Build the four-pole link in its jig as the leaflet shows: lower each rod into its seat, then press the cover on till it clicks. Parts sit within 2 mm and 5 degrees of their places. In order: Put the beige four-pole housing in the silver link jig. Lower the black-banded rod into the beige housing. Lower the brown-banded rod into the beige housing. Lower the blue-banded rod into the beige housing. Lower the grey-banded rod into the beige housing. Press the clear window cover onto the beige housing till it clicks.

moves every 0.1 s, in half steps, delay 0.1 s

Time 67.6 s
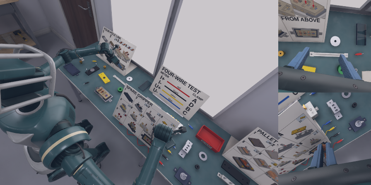C554 R551678303530594516547500412009e505656231 L474698460533591526562500422077e384667438

R408518564502492500500
R406518565502492500500
R406520565
R408520564500494502500e533532565
R406520565500492502500e534514571
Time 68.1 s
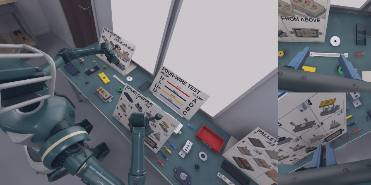C554 R527683319529594518552501415009e510663241 L474698460533591526562500422077e384667438

R404518565502492500500e532500577
R406518563502492500500e531490581
R406518563502492502500e529482590
R406518563500492502500e528472596
R404520563500492502500e519462611
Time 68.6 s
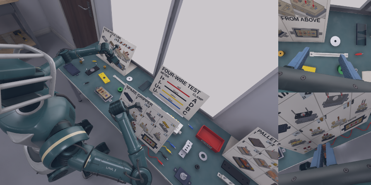C554 R502688335528594520557501418009e519663261 L474698460533591526562500422077e384668438

R410520566502492500500e509458615
R413524569502492500500e501452617
R428528574500492502500e491464613
R438534585500492502500e481490613 Le500500500
R449538591502494502500
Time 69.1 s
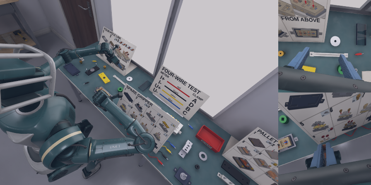C554 R480695353526594522563500422009e521652292 L474698460533591526562500422077e384667438

R454542596502494502500
R458542597502492500500
R458542597502492500500
R458542599502492500500
R460544598502492500500
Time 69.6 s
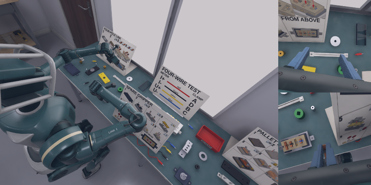C554 R468705377524594523567501426009e512657317 L474698460533591526562500422077e384667438

R458544597502492500500
R457544595502492502500
R454544588502494502500
R453548576502494502500
R459550555502496500500
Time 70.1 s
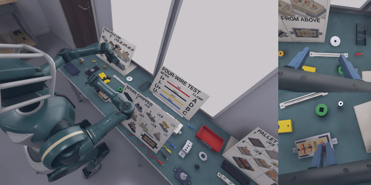C554 R457717402522594525572501431009e497663336 L474698460533591526562500422077e384667438

R468548534502496500500
R482538518
R494528507
R500516502
hold
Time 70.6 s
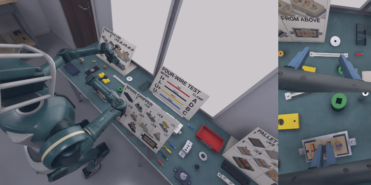C554 R450728411522594526574502432009e488669342 L474698460533591526562500421077e384667438

hold
hold
R507502497
R514506493498502500500
R514510493
R509510496
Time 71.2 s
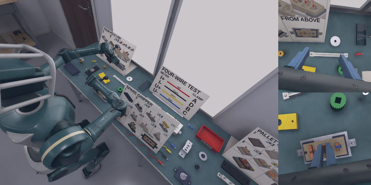C554 R451729410522594526573502432009e489670341 L474698460533591526562500421077e384668438

R505506497500500498500
hold
R500500500
hold
hold
R500502500
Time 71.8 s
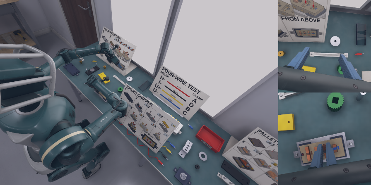C554 R452730409523594525573501432009e489670340 L474698460533591526562500421077e384668438

R500506500
R500510500
R500510500
R500510500
R500508500
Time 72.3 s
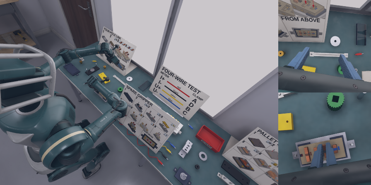C554 R452732409523594525573501432009e489671340 L474698460533591526562500421077e384668438

hold
hold
R500502500500500500514
R500502500500500500507
hold
hold
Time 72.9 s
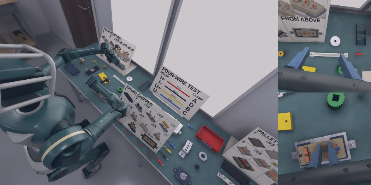C554 R452733409523594526573501432017e489671340 L474698460533591526562500421077e384668438

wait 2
R500486498
R502468492
R502446480
R505432466500500500534
R514428448
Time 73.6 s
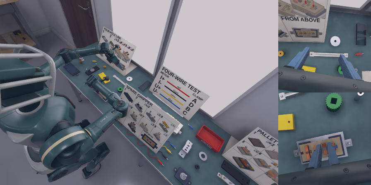C554 R452727407523594526573501432016e491669339 L474698460533591526562500421077e384668438

R527432434
R540442421e562468444
R550454415e564470432
R557460410
R559462409
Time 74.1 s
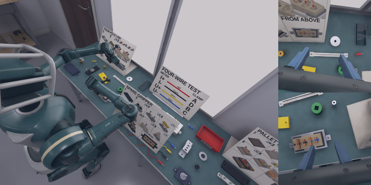C554 R460711390523594526573501432050e505660328 L474698460533591526562500421077e384667438

R560462407
R559464411
R556466412
R553468417
R544474432
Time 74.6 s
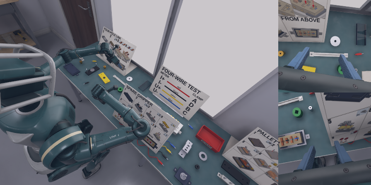C554 R474701366522594526573501432050e518655303 L474698460533591526562500421077e384667438

R533482452
R518490475
hold
hold
hold
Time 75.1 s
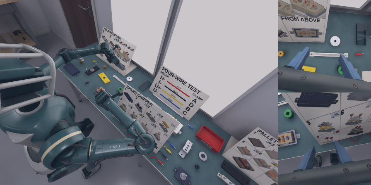C554 R481696355522594526573501432050e521653288 L474698460533591526562500421077e384667438

B502501495
B508505481
B517511462
B524515447
B526516442
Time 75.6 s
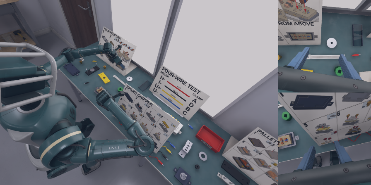C554 R484696354524594524569501428050e521653286 L482697459535590525558500418077e392667442

B524515446
B518512459
B509506479
hold
hold
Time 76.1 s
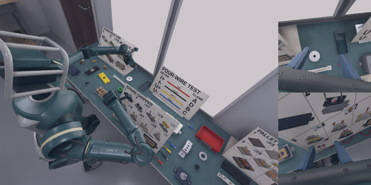C554 R494697352527594520557501418050e518653278 L509698456538591518544500410077e416667453

hold
hold
hold
hold
L512512492500494500500
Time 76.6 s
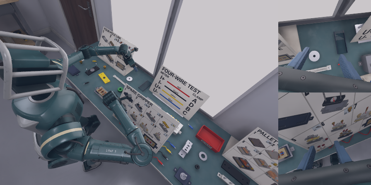C554 R493697351527594520557501418050e518653277 L509698455538591519544500410077e416667453

L526526485500488498496
L543546473500482498500
L552556468500476498500
L562564460501474496500
L567568457503472497500
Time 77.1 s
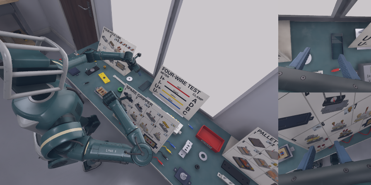C554 R493697351527594520557501418050e518653278 L518707450536590525557500418073e424671447

L567566457503474497500
L562560460503476497500
L548554470501482496500
L533548479500488498500
L519538490
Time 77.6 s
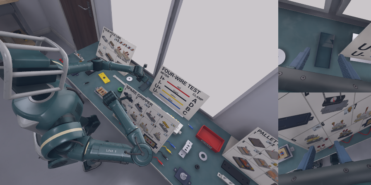C554 R493697351527594520557501418050e518653278 L533723441532589533572500431073e440675431

L507526495
L500514500
L500504500
hold
hold
L503510505500498500500
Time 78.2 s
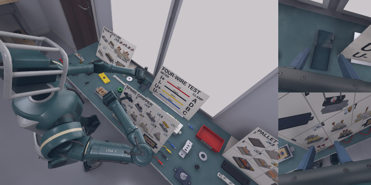C554 R493697351527594520557501418050e518653278 L534728440532588534573500432073e442677427

L506520510
L507532514
L507536514502500500500
L506536510
L503530505
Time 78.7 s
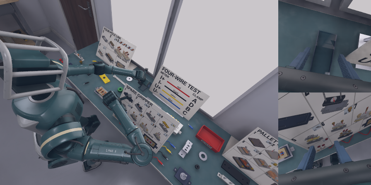C554 R493697351527594520557501418050e518653277 L536735443531588535574501432073e444678424

L501522504
L502516502
L502508500
hold
hold
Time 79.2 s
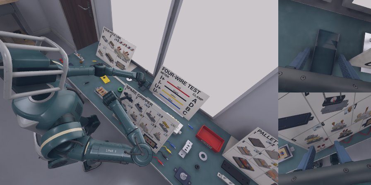C554 R493697351527594520557501418050e518653277 L536739443531588535574501432073e445680422

L500500500500500500460
L500500500500500500460
L500500500498500500460
L500500500498500500460
L500500500500500500490
L500500500500500500490
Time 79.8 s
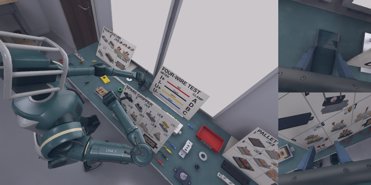C554 R493697351527594520557501418050e518653277 L536739443532588535574500432056e445680422

L500500500500500500490
hold
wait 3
L494486499
L488470499
L476450497500502500500
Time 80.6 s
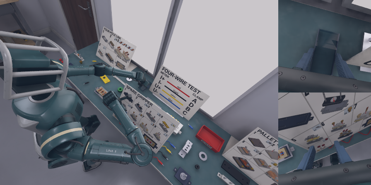C554 R494697351527594520557501418050e518653277 L536738443532588535574500432056e444680423

L467434493500506500500
L455422492500512500500
L446416492500518500500
L439424499500526502500
L435430508500532502500
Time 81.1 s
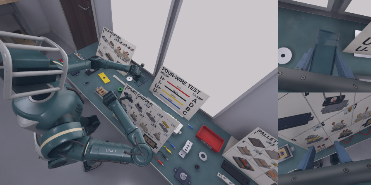C554 R493697351527594520557501418050e518653277 L525719441536588531566500425056e434677437

L435442518500536502500
L431448524500538500500
L429452525500540500500
L430458519500540502500
L431474507500540502500
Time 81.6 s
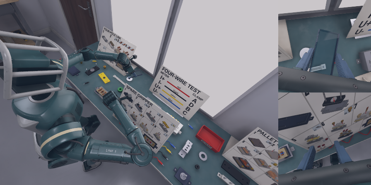C554 R493697351527594520557501418050e518653277 L507705446543588518538500408056e415672452

L432494491500540502500
L430514474500540500500
L429528460500540500500
L427532451500540502500
L428528447500540502500
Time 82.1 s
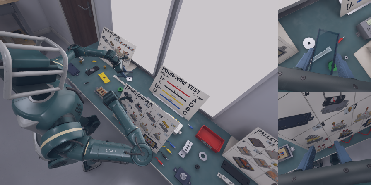C554 R493697351527594520557501418050e518653277 L489707440547588502503500400056e395671458

L428524445500540502500
L426522445500540500500
L426522445500540500500
L424522444500540502500
L424524444500540502500
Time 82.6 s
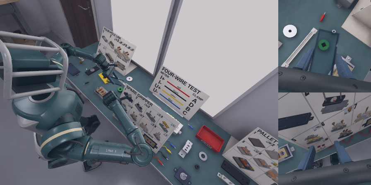C554 R493697351527594520557501418050e518653277 L470713426544589485467501405056e378670459

L424526446500540502500
L425534451500538502500
L429542460500536502500
L441550471498528500500
L457550482498520500500
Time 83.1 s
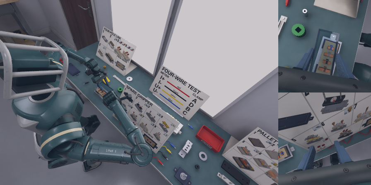C554 R493697351527594520557501418050e518653277 L451722413535589472437500422056e364667458

L475540490
L490528498500504500500
L498514500
hold
hold
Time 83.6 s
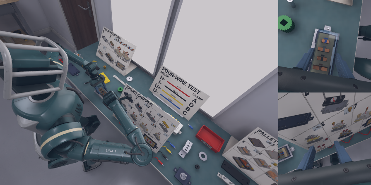C554 R493697351527594520557501418050e518653277 L446730411533589469432500426056e360667457

L500500500
hold
L502506500499500504500
L506510501496500507500
L506510501
L502508500499500504500
L502508500
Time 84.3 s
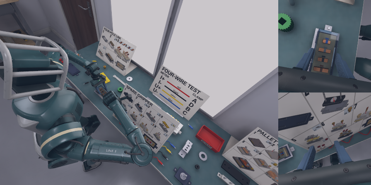C554 R493697351527594520557501418050e518653277 L447731412530590467432496426056e362669457

L502506500
L502506500
L500506500
L498504500
L496502499
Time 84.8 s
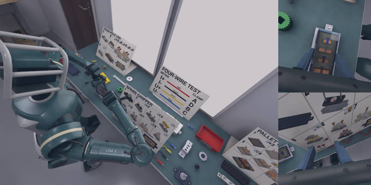C554 R493697351527594520557501418050e518653278 L447733412530590467432495426056e363670457

L496502499501498496500
L498502500502498492500
L500502500502500492500
L502502500503500495500
hold
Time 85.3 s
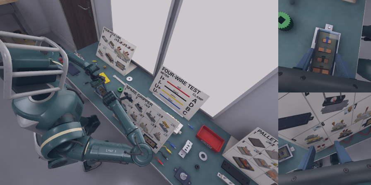C554 R493697351527594520557501418050e518653277 L447734412534589469433499426056e361669457

L500502500
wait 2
L500504500
L500510500
L500512500
L500514500
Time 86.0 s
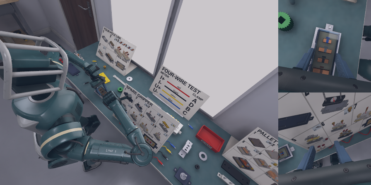C554 R493696351527594520557501418050e518653277 L447734412534589469433500426056e361669457

L500518500
L500518500
L502518500
hold
hold
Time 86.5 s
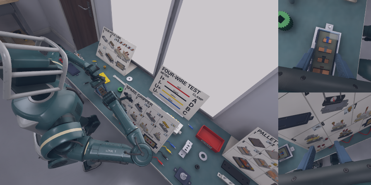C554 R493697351527594520557501418050e518653278 L447735412534589469433499426056e361669457

L502510500
L500502500502500498518
L500500500
hold
hold
hold
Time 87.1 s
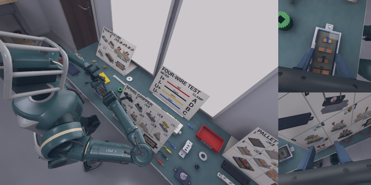C554 R493696351527594520557501418050e518653277 L447735412534589469433500426056e361669457

hold
hold
hold
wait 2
L500490500
L502480500
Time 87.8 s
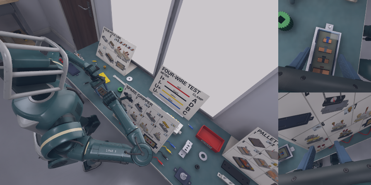C554 R493696351527594520557501418050e518653278 L447735412534589470433500426074e361669457

L505464503
L511452506
L521438515
L529432519
L535430520500502500500e526488510
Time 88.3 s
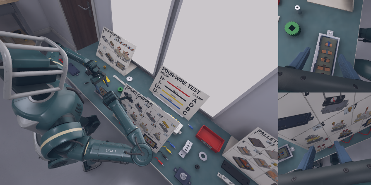C554 R493697351527594520557501418050e518653278 L450722414534589469433500426074e362667457

L535432520
L531442519
L522458513
L511480506
hold
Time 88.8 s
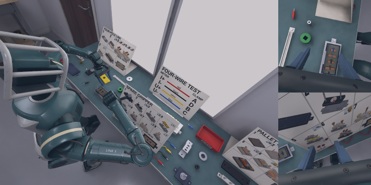C554 R493696351527594520557501418050e518653278 L458707418534589469432500426074e368665459

hold
hold
L500500500
hold
hold
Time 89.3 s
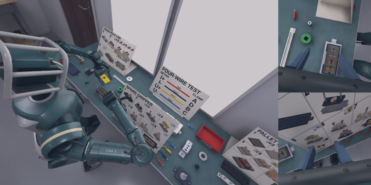C554 R493697351527594520557501418050e518653278 L458707418534589469433500426074e369665459

hold
hold
hold
hold
hold
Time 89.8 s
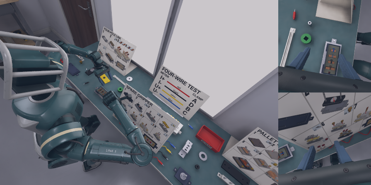C554 R493697351527594520557501418050e518653278 L458707418534589469433500426074e369665459

done
